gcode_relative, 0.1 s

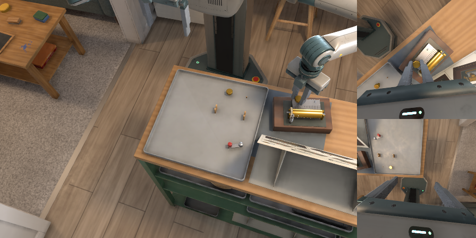R 442 11 1185, 0 0 -100, 0 -100 0, 128. L 405 477 942, 0 0 -100, 40 92 0, 24. Camera 1069 470 1955, -37 -31 -87, -43 89 -14

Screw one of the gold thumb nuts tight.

T2 G91 G1 X0.0 Y0.0 Z0.0 A-0.1 B0.0 C0.3 S39.4
